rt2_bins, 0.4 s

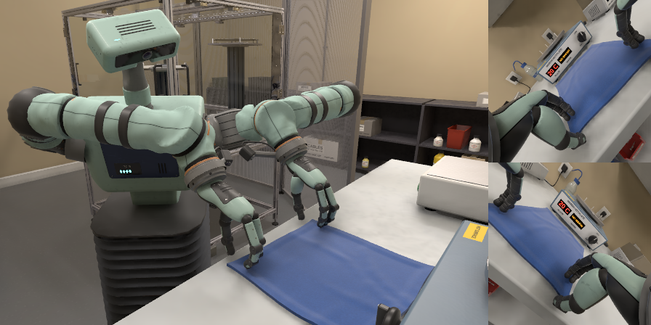R 580 242 899, 6 6 -100, 76 64 8, 34, tips 13 16 104, 18 62 105, 3 63 105. L 465 379 899, 6 6 -100, -76 -64 -9, 33, tips 12 -16 105, 18 -62 106, 4 -62 106. Camera 1035 221 1181, -96 6 -29, 6 100 0

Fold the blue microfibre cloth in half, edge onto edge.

0 129 128 124 128 128 128 147 128 128 128 128 128 128 128 128 128 128 128 124 128 128 128 149 128 128 128 128 128 128 128 128 128
